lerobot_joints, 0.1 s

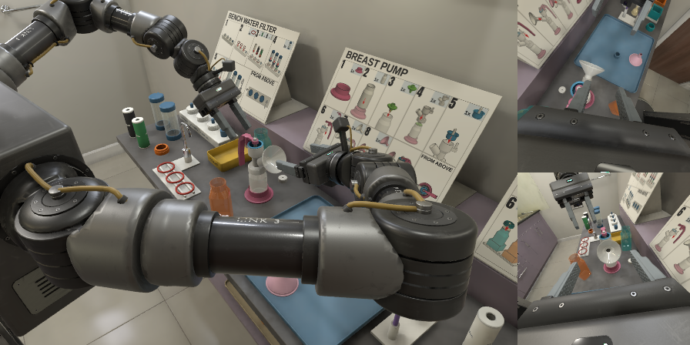R joints 92 60 -111 101 -4 35 -107, 560 -207 228, 18 94 -30, 98 -19 0, 91. L joints 110 20 -115 99 -25 18 -86, 550 -26 241, 4 -68 -74, -100 -5 0, 46. Torso joints 771. Base. Camera -8 -644 710, 57 57 -59, 68 -73 -6
{"right_j1.pos": 91.6, "right_j2.pos": 59.7, "right_j3.pos": -111.4, "right_j4.pos": 101.1, "right_j5.pos": -3.8, "right_j6.pos": 35.0, "right_j7.pos": -106.8, "right_grip.pos": 83, "left_j1.pos": 109.8, "left_j2.pos": 20.3, "left_j3.pos": -115.0, "left_j4.pos": 98.7, "left_j5.pos": -25.1, "left_j6.pos": 18.0, "left_j7.pos": -86.3, "left_grip.pos": 42, "t1.pos": 770.7, "forward.pos": 0.0, "left.pos": 0.0, "turn_left.pos": 0.0}

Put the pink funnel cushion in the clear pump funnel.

{"right_j1.pos": 86.5, "right_j2.pos": 65.5, "right_j3.pos": -108.1, "right_j4.pos": 101.0, "right_j5.pos": 4.2, "right_j6.pos": 41.2, "right_j7.pos": -105.3, "right_grip.pos": 83, "left_j1.pos": 108.7, "left_j2.pos": 18.6, "left_j3.pos": -112.9, "left_j4.pos": 104.6, "left_j5.pos": -25.1, "left_j6.pos": 8.1, "left_j7.pos": -80.0, "left_grip.pos": 41, "t1.pos": 770.7, "forward.pos": 0.0, "left.pos": 0.0, "turn_left.pos": 0.0}
